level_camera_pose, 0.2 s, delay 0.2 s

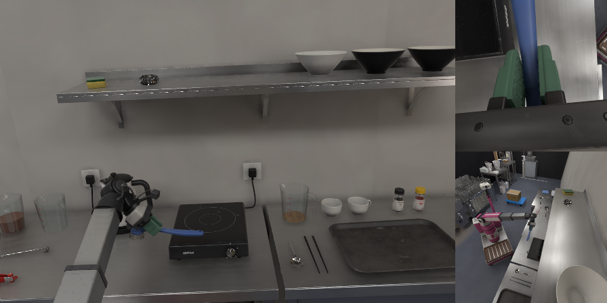R -270 633 1101, 64 77 2, 3 0 -100, 17. Camera 804, -1 32 95, 100 4 0
R432658525564577502503500400017

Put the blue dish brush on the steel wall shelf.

R436636525564577509514500401009
